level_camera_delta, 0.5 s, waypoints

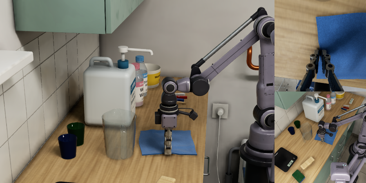R 109 746 1446, 0 100 0, -1 0 100, 6. Camera 767, 0 34 94, 100 0 0

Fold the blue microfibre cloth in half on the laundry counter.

R500504502500500500499
